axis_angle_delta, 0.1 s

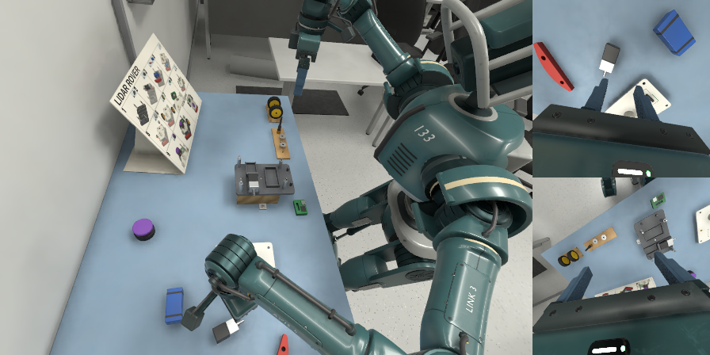R 402 -110 333, 0 0 -100, 0 100 0, 110. L 465 392 87, 0 0 -100, 71 -70 0, 46. Base. Camera 436 550 675, 0 -66 -75, -98 -14 12

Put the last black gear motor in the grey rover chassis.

right position: 0.0 0.0 0.0
left position: -0.1 3.5 -1.8; rotation: 0.03 -0.01 -1.00 6.4
